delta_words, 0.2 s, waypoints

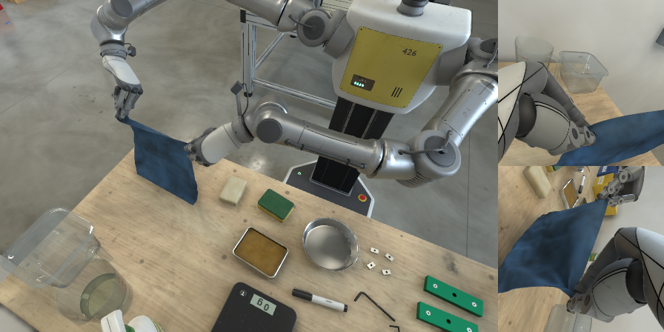R -352 537 575, -38 76 -52, 81 0 -59, 0, tips 17 43 135, 18 54 135, 7 48 68, -11 47 60. L -146 542 463, -63 64 44, 57 -1 82, 0, tips 17 -44 135, 18 -57 136, 7 -49 67, -11 -47 60. Camera 759, 1 80 60, 100 -1 0

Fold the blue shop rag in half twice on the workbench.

R right 8 up 6 away 11 tipaway 0 open 1t505538482i507466481m500500500r500499500 L right 5 down 1 away 7 tipaway 1t505463481i508536481m500501501r500500500
